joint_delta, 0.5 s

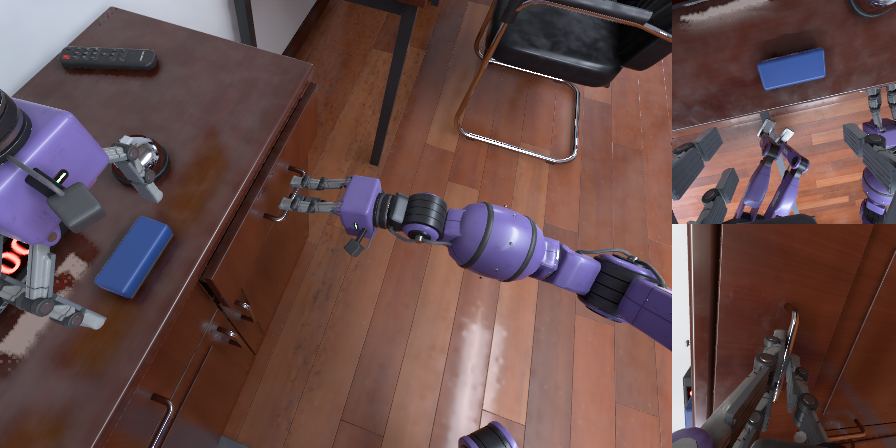R joints 62 36 -34 96 -145 22 -85, 720 71 54, 67 69 -26, -18 -19 -97, 9. L joints 110 90 -51 95 107 -108 81, 582 323 306, -9 -9 -99, 70 -71 0, 128. Torso joints 256. Camera 341 206 682, 41 -25 -88, -43 -90 6

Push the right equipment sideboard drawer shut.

R539468489443501493494491 L499499500497500500498500
